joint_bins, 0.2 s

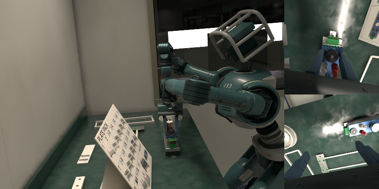R joints 108 42 -71 107 -66 115 -108, 379 -173 1038, 0 0 -100, 0 100 0, 110. L joints 112 30 -100 112 -72 85 166, 385 79 900, 1 1 -100, 100 -6 1, 38. Torso joints 256. Base. Camera 461 1410 1365, 3 -98 -21, -100 -1 -8

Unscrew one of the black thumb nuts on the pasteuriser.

128 128 128 128 128 128 128 255 128 129 129 128 129 127 128 101 128 128 128 128
